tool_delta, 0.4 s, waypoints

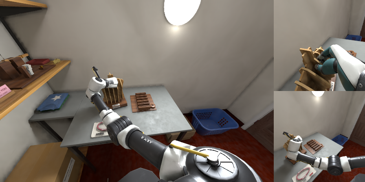R -204 412 649, -29 65 71, 90 -7 43, 1, tips 15 39 125, 23 56 126, 4 56 125, -12 53 121, -27 51 109. Base. Head -33 36. Camera 696, 1 61 79, 100 -2 0

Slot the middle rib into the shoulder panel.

R496500503500500500499t500518493i498488495m500498499r500500500l500499500 B500500500
